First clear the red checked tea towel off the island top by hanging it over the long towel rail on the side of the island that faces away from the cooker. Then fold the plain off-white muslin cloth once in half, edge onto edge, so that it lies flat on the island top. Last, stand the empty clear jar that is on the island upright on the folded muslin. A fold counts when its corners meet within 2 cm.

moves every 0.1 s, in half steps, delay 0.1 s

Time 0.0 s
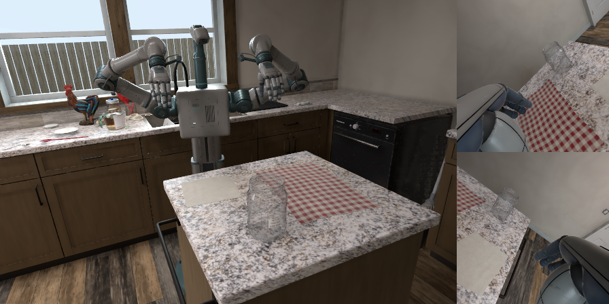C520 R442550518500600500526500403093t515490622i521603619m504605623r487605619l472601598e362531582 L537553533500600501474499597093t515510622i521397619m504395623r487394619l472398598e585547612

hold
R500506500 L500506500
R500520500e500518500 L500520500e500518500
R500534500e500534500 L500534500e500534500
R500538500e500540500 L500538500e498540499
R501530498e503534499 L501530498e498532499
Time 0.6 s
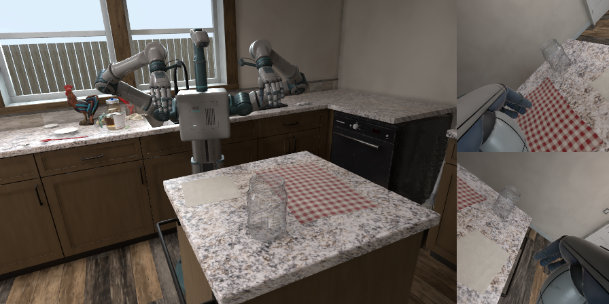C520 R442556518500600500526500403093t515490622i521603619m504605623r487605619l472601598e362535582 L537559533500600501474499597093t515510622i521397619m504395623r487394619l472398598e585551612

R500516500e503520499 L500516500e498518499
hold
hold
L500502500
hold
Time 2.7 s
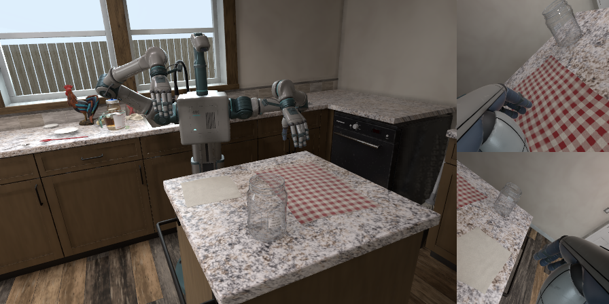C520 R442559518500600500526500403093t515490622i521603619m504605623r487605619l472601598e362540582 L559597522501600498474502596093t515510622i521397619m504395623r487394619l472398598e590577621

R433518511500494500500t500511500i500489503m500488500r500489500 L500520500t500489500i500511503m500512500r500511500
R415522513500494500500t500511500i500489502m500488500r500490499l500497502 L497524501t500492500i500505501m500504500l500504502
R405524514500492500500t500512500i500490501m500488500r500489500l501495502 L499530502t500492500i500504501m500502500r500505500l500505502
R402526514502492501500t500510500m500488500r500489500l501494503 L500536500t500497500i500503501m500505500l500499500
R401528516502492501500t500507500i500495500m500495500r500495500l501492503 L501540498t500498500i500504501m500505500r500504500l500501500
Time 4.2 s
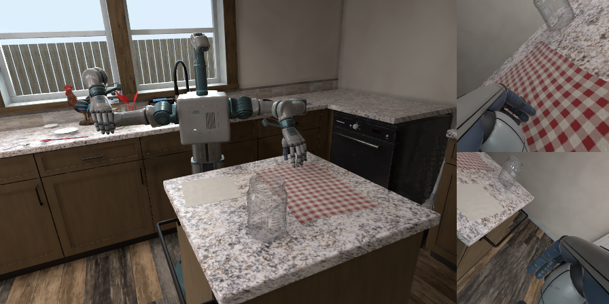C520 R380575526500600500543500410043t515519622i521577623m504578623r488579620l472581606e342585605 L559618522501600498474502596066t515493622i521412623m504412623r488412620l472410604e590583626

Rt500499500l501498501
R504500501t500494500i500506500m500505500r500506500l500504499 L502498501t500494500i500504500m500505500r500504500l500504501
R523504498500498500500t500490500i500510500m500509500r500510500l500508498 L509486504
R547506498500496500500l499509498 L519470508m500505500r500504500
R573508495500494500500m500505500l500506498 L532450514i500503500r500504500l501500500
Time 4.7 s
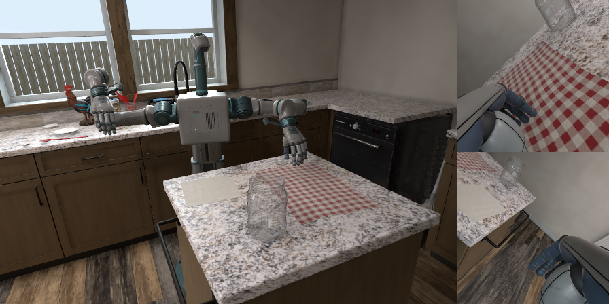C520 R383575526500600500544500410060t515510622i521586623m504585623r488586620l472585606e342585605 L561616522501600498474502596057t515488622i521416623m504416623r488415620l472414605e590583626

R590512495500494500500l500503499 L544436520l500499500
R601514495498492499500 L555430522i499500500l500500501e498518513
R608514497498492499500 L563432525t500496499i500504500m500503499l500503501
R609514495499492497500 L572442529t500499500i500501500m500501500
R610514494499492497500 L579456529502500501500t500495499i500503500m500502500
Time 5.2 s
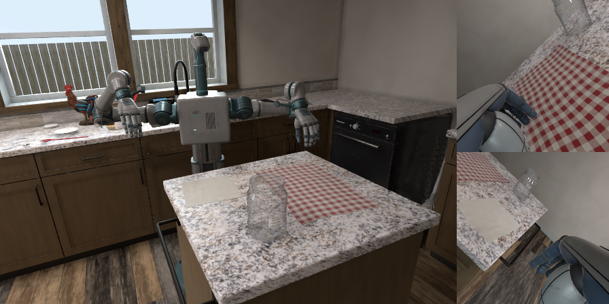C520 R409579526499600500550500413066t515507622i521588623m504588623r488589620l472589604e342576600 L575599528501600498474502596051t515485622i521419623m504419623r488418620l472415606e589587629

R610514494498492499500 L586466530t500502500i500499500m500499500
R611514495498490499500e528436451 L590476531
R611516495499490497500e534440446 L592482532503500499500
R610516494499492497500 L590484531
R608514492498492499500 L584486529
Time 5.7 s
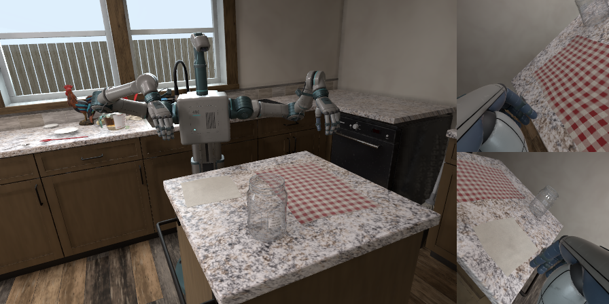C520 R439583525500600500557500418066t515507622i521588623m504588623r488589620l472589604e349558588 L599591537500600499474501596052t515486622i521419623m504419623r488418620l473416606e588591633

R610514494498492499500 L578488527
R611514495497492498500e567448442 L561490521500500500500
R611514495497492498500e575456442 L542492513
R608514492499492497500e581462446 L520496506
R608514492499492497500e586468449
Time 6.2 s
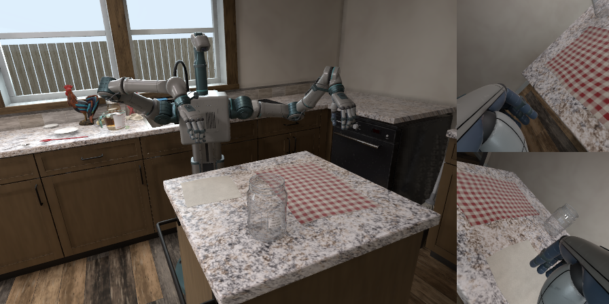C520 R469588524499600500563500422066t515507622i521588623m504588623r488589620l472589604e368541572 L615588543499600500474500597053t515486622i521419623m504419623r488418620l473416606e588591633

R611514492499490497500e592474451
R610512494497492498500e592484455
R613512493497492498500
R610514494499492497500
R610514494499492497500e599504470
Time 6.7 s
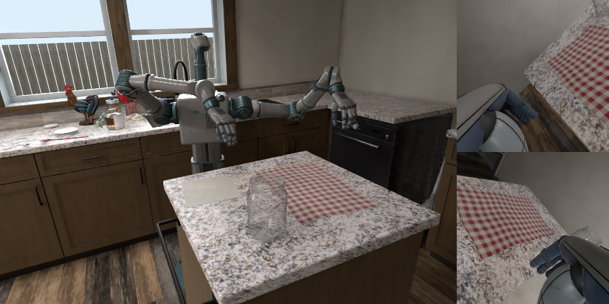C520 R499592523500600500569500428066t515507622i521588623m504588623r488589620l472589604e393535560 L615588543500600500474500597053t515486622i521419623m504419623r488418620l473416606e588591633

R608514492497492498500e596514475
R605518493497492498500e597518480
R605522493498492499500e596524485
R600528494499494497500e591530489
R593538494499494497500e588536494
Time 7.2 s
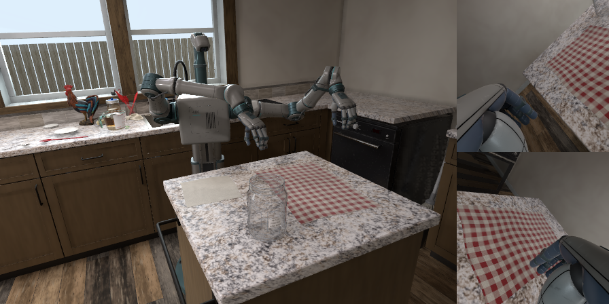C520 R528598522500600500575500434066t515507622i521588623m504588623r488589620l472589604e421539554 L615588543500600500474500597053t515486622i521419623m504419623r488418620l473416606e588591633

R587546493e583544498
R579554493497498498500
R572558493497498498500
R564560494
R548550496
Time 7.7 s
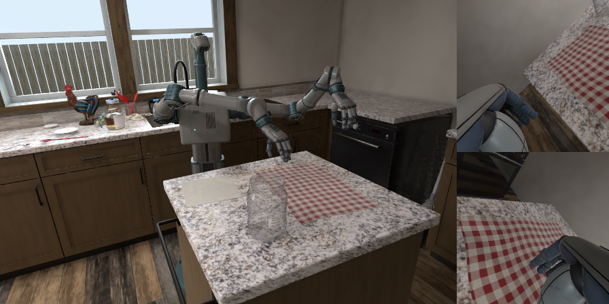C520 R550612521501600500577499436066t515507622i521588623m504588623r488589620l472589604e444551554 L615588543500600500474500597053t515486622i521419623m504419623r488418620l473416606e588591633

R532536495e531540501
R515518496e514528497
hold
hold
hold
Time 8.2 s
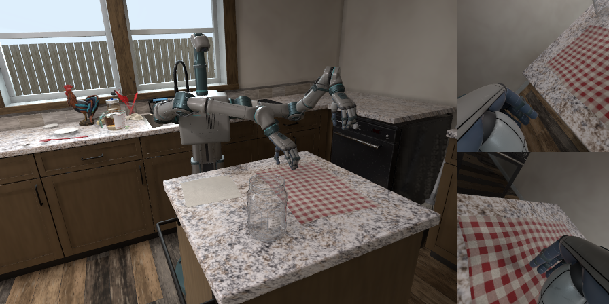C520 R556619521501600499577499436066t515507622i521588623m504588623r488589620l472589604e452559555 L615588543500600500474500597053t515486622i521419623m504419623r488418620l473416606e588591633

R501514503
R499528504
R498530506
R500526507
R499518504
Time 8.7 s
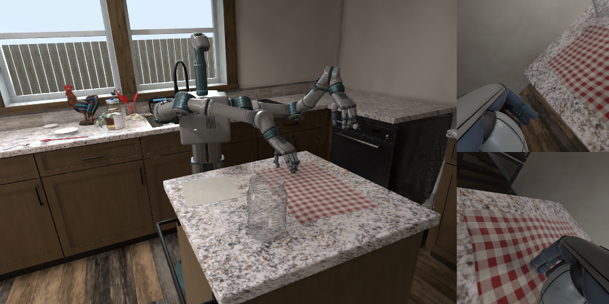C520 R556624522501600499577498436066t515507622i521588623m504588623r488589620l472589604e452560555 L615588543500600500474500597053t515486622i521419623m504419623r488418620l473416606e588591633

hold
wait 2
R500504500
R500506500
hold
Rt500499500
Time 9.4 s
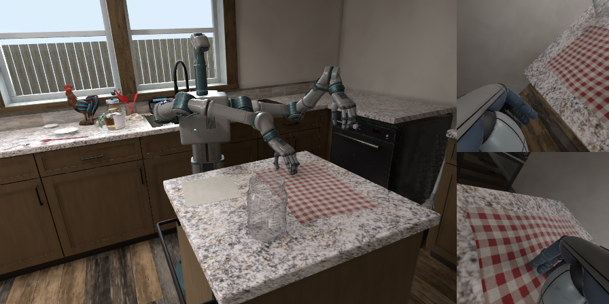C520 R556625522501600499577499436065t515508622i521588623m504588623r488589620l472589604e452560555 L615588543500600500474500597053t515486622i521419623m504419623r488418620l473416606e588591633

R503506499
hold
hold
R500508500
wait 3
Rt500504500i500496500m500495500r500496500l500496501
hold
Ri500496500m500495500r500496500
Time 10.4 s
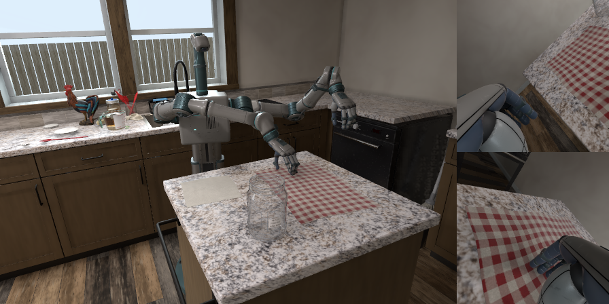C520 R556625522501600500577499436065t515508622i521587623m504587623r488588620l472588604e452560555 L615588543500600500474500597053t515486622i521419623m504419623r488418620l473416606e588591633

Ri500496500m500495500r500496500l500500501
Rt501503500i500495500m500495500r500496500l500501500
Rt501499500i500495500m500495500r500495500l500500501
Ri500495500m500495500r500495500l500497501
Ri500495500m500495500r500495500l500496501
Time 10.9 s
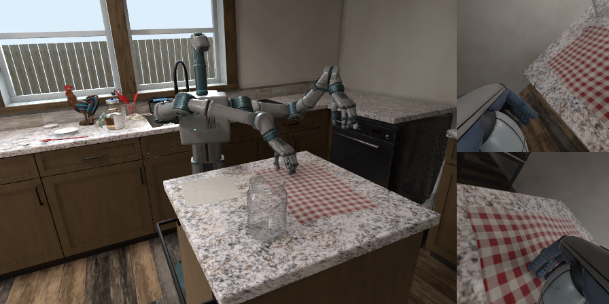C520 R556625522501600500577499436053t515510621i521579623m504578623r488581620l472586605e452560555 L615588543500600500474500597053t515486622i521419623m504419623r488418620l473416606e588591633

Ri500495500m500495500r500495500l500495501
Rt500498501i500495500m500495500r500495500l500496501
Ri500494500m500495500r500494500
Ri500495500m500495500r500494500
Ri500494500m500495500r500494500l500496501
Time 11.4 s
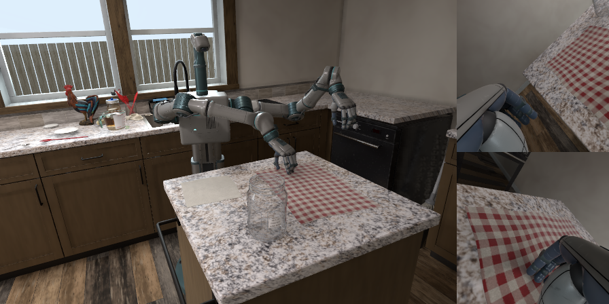C520 R556625522501600499577499436046t515509622i521571623m504570623r488572620l472580607e452560555 L615588543500600500474500597053t515486622i521419623m504419623r488418620l473416606e588591633

Ri500494500m500495500r500494500l500495501
Ri500494500m500495500r500494500l501495501
Ri500494499m500495500r500494500l501494500
Ri500494499m500495500r500494500
Rm500495500r500494500l500496500
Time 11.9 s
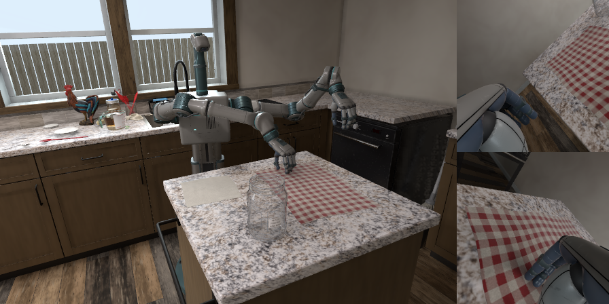C520 R556625522501600499577499436038t515509622i521562623m504562623r488563620l473572608e452560555 L615588543500600500474500597053t515486622i521419623m504419623r488418620l473416606e588591633

Rm500495500r500494500l500494500
Ri500497499m500495500r500494500l500494500
Ri500496499m500495500r500494500l500495500
Rm500495500r500494500l500496500
Ri500502501m500494500r500494500l500496500
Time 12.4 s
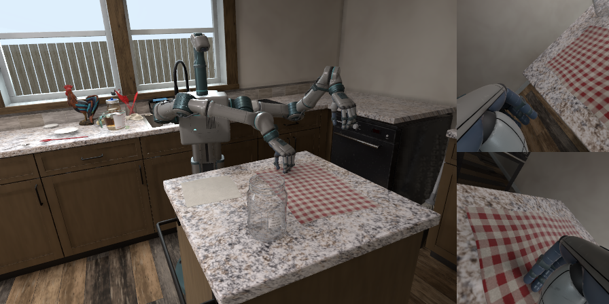C520 R556625522501600499577499436031t515509622i521556621m504555623r488554620l473565608e452560555 L615588543500600500474500597053t515486622i521419623m504419623r488418620l473416606e588591633

Rm500494500r500495500l500496500
Ri500498499m500495499l500496500
Ri500496499l500496500
Ri500497499l500496500
Ri500504501m500499500l500495499
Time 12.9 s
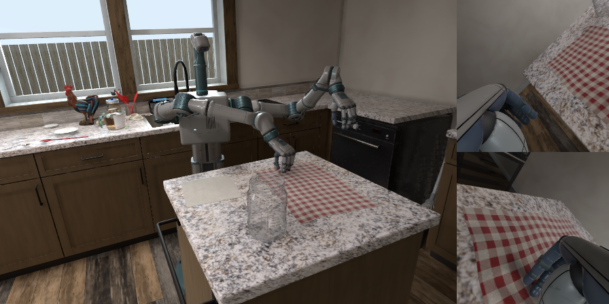C520 R556625522501600499577499436027t515509622i521555621m504548622r488548620l472559608e452560555 L615588543500600500474500597053t515486622i521419623m504419623r488418620l473416606e588591633

Ri500499499l500495499
Ri500504501
Rl500499500
Ri500504501l500501500
Rl500497499
hold
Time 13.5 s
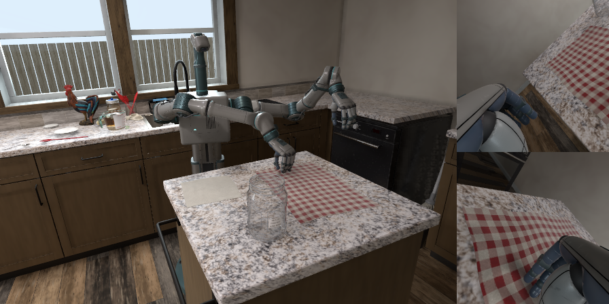C520 R556625522501600500577499436029t515509622i521559622m504547623r488548620l472554607e452560555 L615588543500600500474500597053t515486622i521419623m504419623r488418620l473416606e588591633

Rt500503500i500503501r500503500l500499500
Rt501509500i499500500m500498499
Rt500504500i500499500m500500501r500499500l500499500
Rt500505500m500500501
Rt500505500
Ri500499500
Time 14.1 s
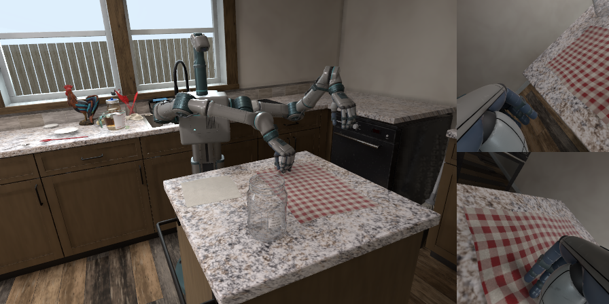C520 R556625523501600500577499436024t515514622i521560622m504547623r488549620l472551606e452560555 L615588543500600500474500597053t515486622i521419623m504419623r488418620l473416606e588591633

Rt500506500i500497499
Rt501510500i500496499
Rt501511500
Rt501511500i500502501m500501500
Rt500510500
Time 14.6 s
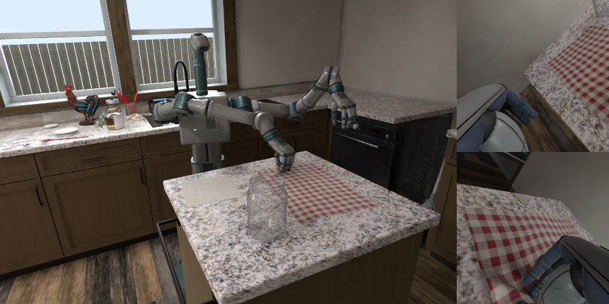C520 R556625523501600499577499436013t515523622i521556621m504546623r488548620l472550606e452560555 L615588543500600500474500597053t515486622i521419623m504419623r488418620l473416606e588591633

Rt500509500i500498499
Rt500508500i500496499
Rt500507500i500497499
Rt500506500i500504501
Rt500506500i500499499
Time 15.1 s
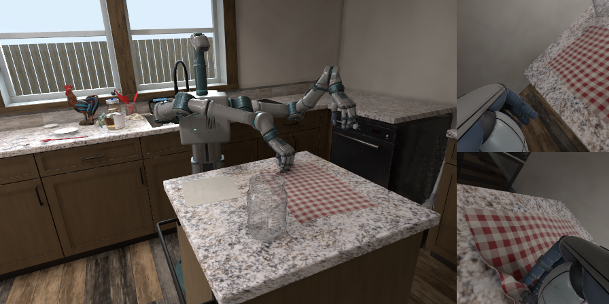C520 R556625523501600499577498436001t515535622i521555621m504548623r488548620l472550606e452560555 L615588543500600500474500597053t515486622i521419623m504419623r488418620l473416606e588591633

Rt501501500i500504501
hold
Ri500504501
Ri500501500
hold
R501500498t501505499i500503501m500498499r500503500l501502501
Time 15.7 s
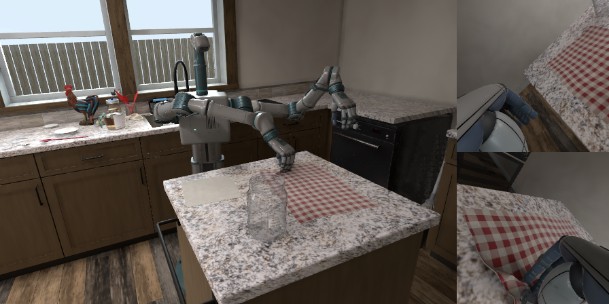C520 R556625522501600499577498436003t515536622i521560622m504548624r488548620l472550606e452560555 L615588543500600500474500597053t515486622i521419623m504419623r488418620l473416606e588591633

R501484498t501511496i499500500m500496498
R501458496t502516494i500496499m501495497e494490498
R497434491t502515494i500494499m501494497
R493422486
R492416483r500499500
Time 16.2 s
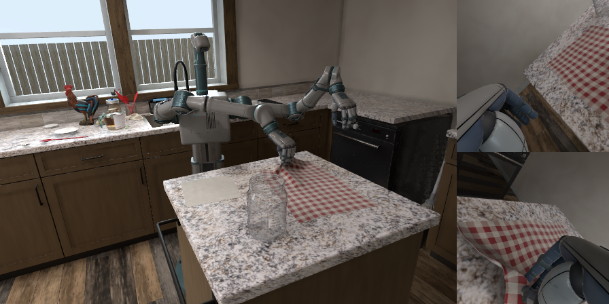C520 R556615521501600499577498436000t516541621i521559622m504550624r488550620l473552607e451558555 L615588543500600500474500597053t515486622i521419623m504419623r488418620l473416606e588591633

R495424482t500513495i499495499r500498500l500499500
R496448488t500514495l500498500e501494503
R497470493i500495499
hold
Ri500494499r500499500
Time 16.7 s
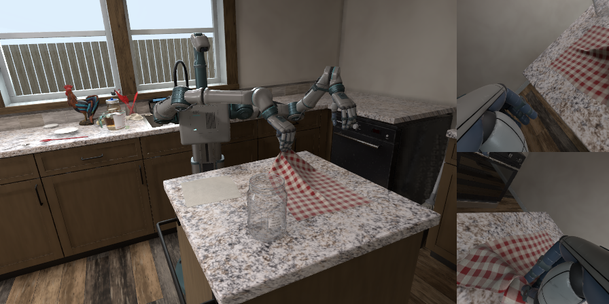C520 R554600518501600499577498436000t516542621i521559622m504551625r488549620l473550606e450554556 L615588543500600500474500597053t515486622i521419623m504419623r488418620l473416606e588591633

hold
hold
hold
hold
hold
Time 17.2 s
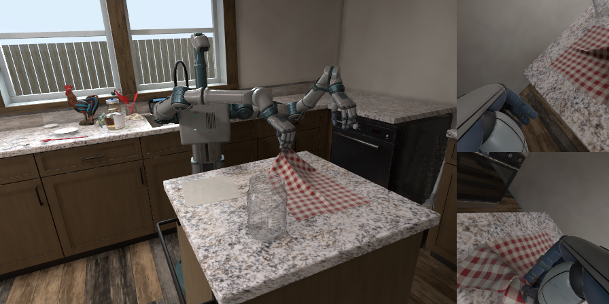C520 R554600518501600499577498436000t516542621i521559622m504551625r488548620l473550606e450554556 L615588543500600500474500597053t515486622i521419623m504419623r488418620l473416606e588591633

hold
hold
hold
hold
hold
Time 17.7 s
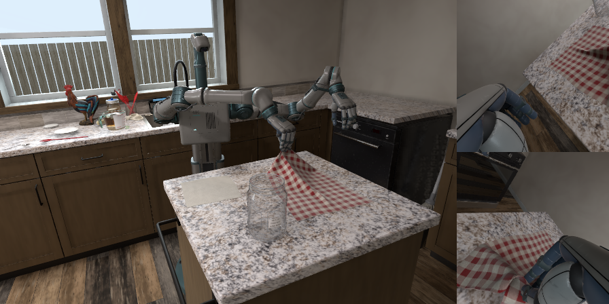C520 R554600518501600499577498436000t516542621i521559622m504551625r488548620l473550606e450554556 L615588543500600500474500597053t515486622i521419623m504419623r488418620l473416606e588591633

hold
R498480499496500495500
R496458499491498489500
R491434499485498483500
R488416497482498476500e446456498
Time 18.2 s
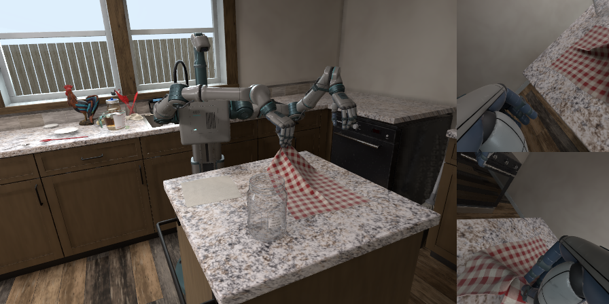C520 R554594517507600494577491437000t516542621i521559622m504551625r488548620l473550606e447551556 L616588543500600500474500597053t515486622i521419623m504419623r488418620l473416606e588591633

R488408497480498472500e443458499
R488406497478496471500e446458505
R488404497478496471500t500514494e451462508
R488402497478496471500e453466510
R488402497477496473500e457470510
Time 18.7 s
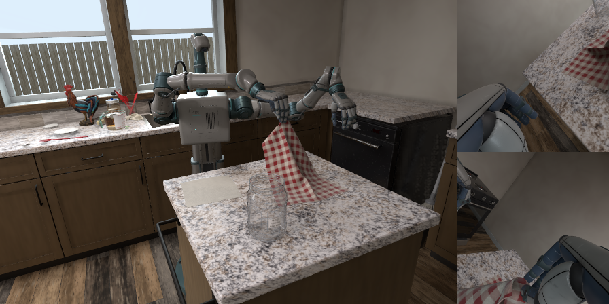C520 R552568515533591476572459444000t517542621i521558622m504551625r488548620l473550606e433539557 L615588543500600500474500597053t515486622i521419623m504419623r488418620l473416606e588591633

R486402496477498473500e461472512
R484406495480498472500e465478510
R483408493481498471500e465486506
R474412485482504469500e464494500
R464418478485510468500e461504493
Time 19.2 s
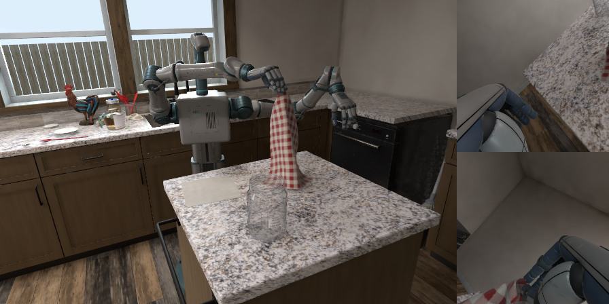C520 R548541514556573460558431456000t517542621i521558622m504551625r488548620l473550606e422532559 L615588543500600500474500597053t515486622i521419623m504419623r488418620l473416606e588591633

R451434472494514470500
R441454463500520471500
R438472459505524474500
R436484460511524476500
R436494460514526478500
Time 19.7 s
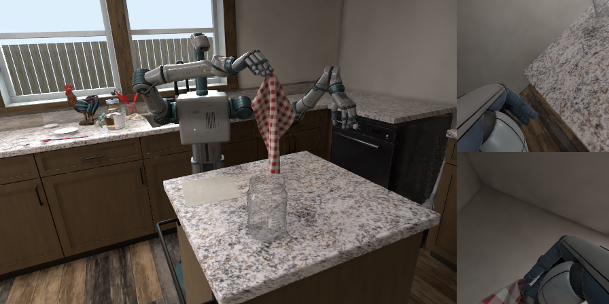C520 R534526504565555448529419449000t517542621i521558622m504551625r488548620l473550606e411534556 L615588543500600500474500597053t515486622i521419623m504419623r488418620l473416606e588591633

R436500460517526482500
R436500460517526482500
R436502460517526482500
R434502459517526482500e478510497
R434502459519526482500
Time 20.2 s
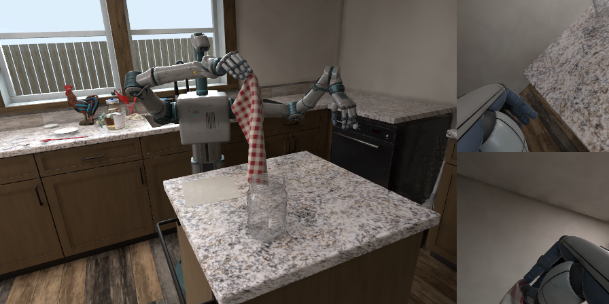C520 R516526492561553441500426433000t517542621i521558622m504551625r488548620l473550606e403537556 L615588543500600500474500597053t515486622i521419623m504419623r488418620l473416606e588591633

R435502457519526482500
R436500460517526482500
R434500459517526482500
R436502460517526482500e489504498
R436502460517526482500e492506497
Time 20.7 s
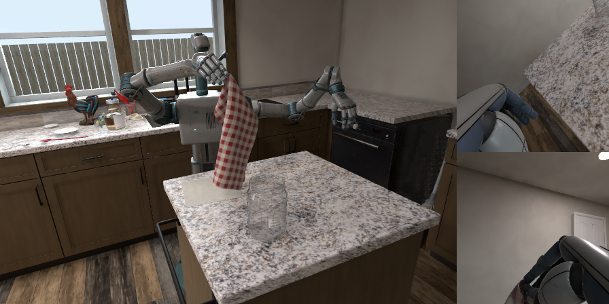C520 R498526480556553436470441425000t517542621i521558622m504551625r488548620l473550606e398538556 L615588543500600500474500597053t515486622i521419623m504419623r488418620l473416606e588591633

R434502459517526482500e496504499
R436500460517526482500e497502501
R436498460517526482500
R436500460517526482500
R436500460517526482500
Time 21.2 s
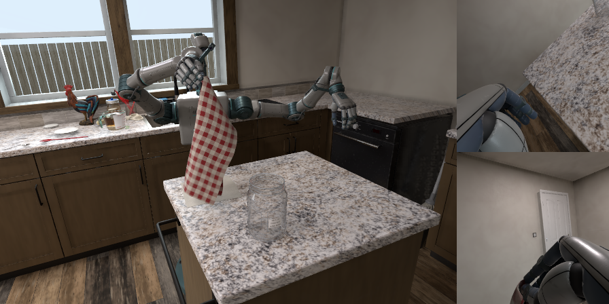C520 R480526468549555432443461428000t517542621i521558622m504551625r488548620l473550606e396539556 L615588543500600500474500597053t515486622i521419623m504419623r488418620l473416606e588591633

R435500457517526482500
R435500457517526482500e513504492
R437502461517526482500e517506489
R434502459518526481500e520504492
R437500461517524482500e524502492
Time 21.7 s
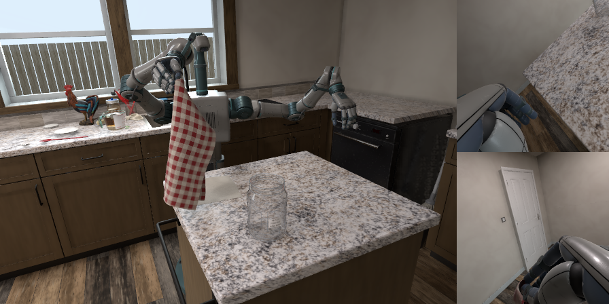C520 R461526456542558430422484440000t517542621i521557622m504551625r488548620l473550606e398539555 L615588543500600500474500597053t515486622i521419623m504419623r488418620l473416606e588591633

R442500464514524486500i500495499
R456500473512518489500
R472500481507512493500
R487498491502506497500t500514494
hold
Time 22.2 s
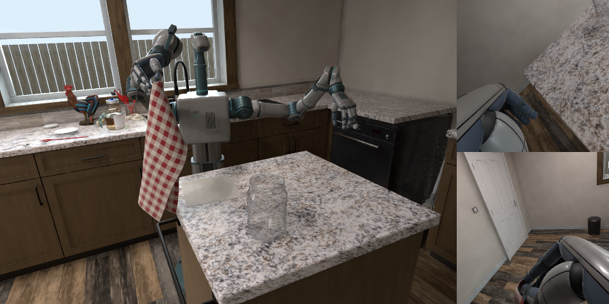C520 R449527448537562431412500452000t517542621i521557622m504551625r488548620l473550606e405540553 L615588543500600500474500597053t515486622i521419623m504419623r488418620l473416606e588591633

hold
R500500500
hold
hold
hold
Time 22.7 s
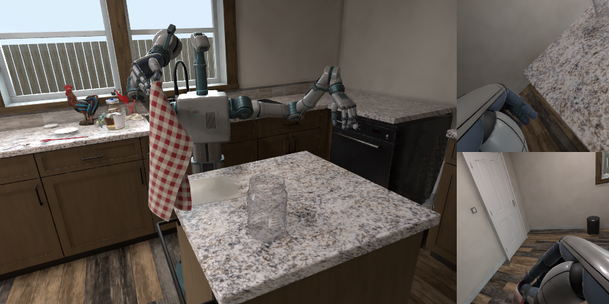C520 R449527447537562430412500453000t517542621i521557622m504551625r488548620l473550606e406539553 L615588543500600500474500597053t515486622i521419623m504419623r488418620l473416606e588591633

hold
hold
hold
hold
hold
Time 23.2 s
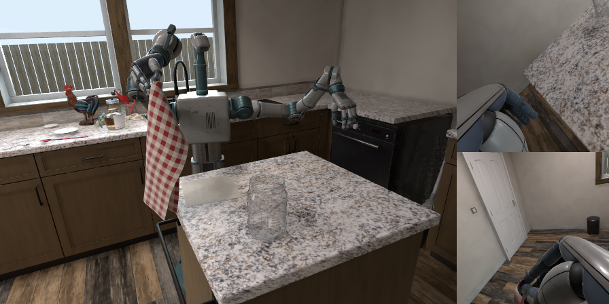C520 R449527447537562430412500453000t517542621i521557622m504551625r488548620l473550606e406540553 L615588543500600500474500597053t515486622i521419623m504419623r488418620l473416606e588591633

hold
hold
hold
hold
hold
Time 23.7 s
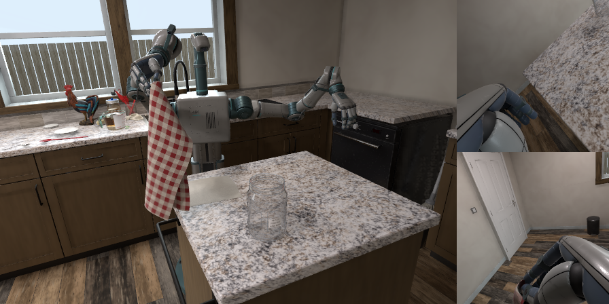C520 R449527447537562430412500453000t517542621i521557622m504551625r488548620l473550606e406540553 L615588543500600500474500597053t515486622i521419623m504419623r488418620l473416606e588591633

hold
hold
hold
hold
hold
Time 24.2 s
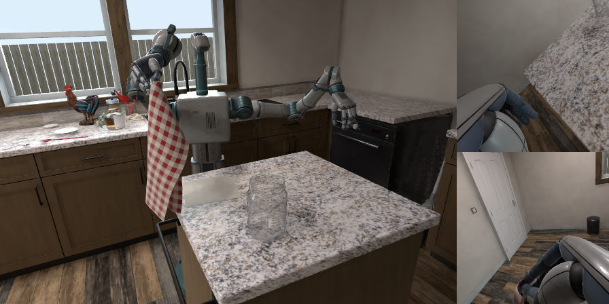C520 R449527447537562430412500453000t517542621i521557622m504551625r488548620l473550606e406540553 L615588543500600500474500597053t515486622i521419623m504419623r488418620l473416606e588591633

hold
hold
hold
hold
hold
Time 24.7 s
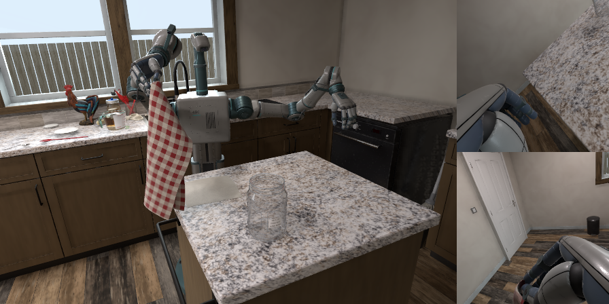C520 R449527447537562430412500453000t517542621i521557622m504551625r488548620l473550606e406540553 L615588543500600500474500597053t515486622i521419623m504419623r488418620l473416606e588591633

hold
hold
hold
hold
hold
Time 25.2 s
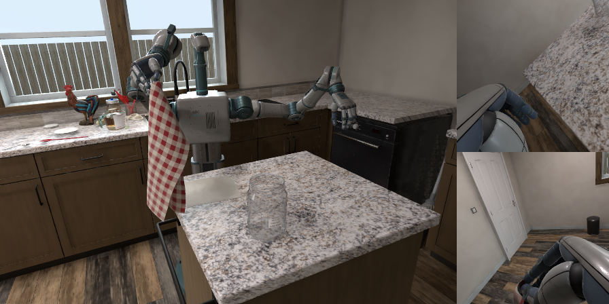C520 R449527447537562430412500453000t517542621i521557622m504551625r488548620l473550606e406540553 L615588543500600500474500597053t515486622i521419623m504419623r488418620l473416606e588591633

hold
hold
hold
hold
hold
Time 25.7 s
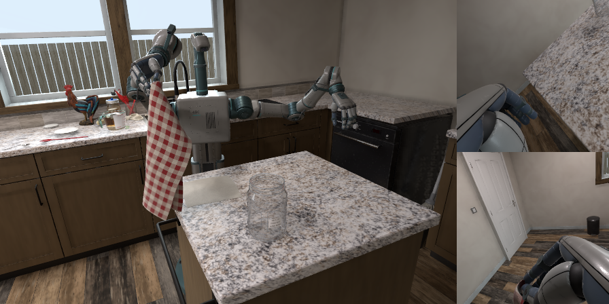C520 R449527447537562430412500453000t517542621i521557622m504551625r488548620l473550606e406540553 L615588543500600500474500597053t515486622i521419623m504419623r488418620l473416606e588591633

hold
hold
hold
hold
hold
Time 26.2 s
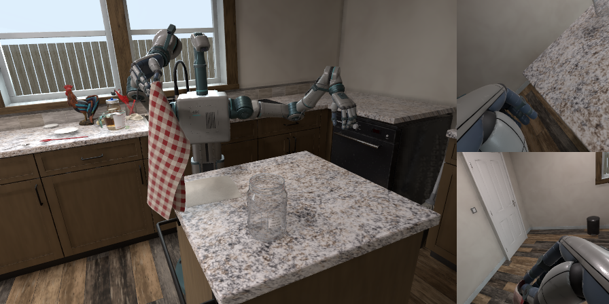C520 R449527447537562430412500453000t517542621i521557622m504551625r488548620l473550606e406540553 L615588543500600500474500597053t515486622i521419623m504419623r488418620l473416606e588591633

hold
hold
hold
hold
hold
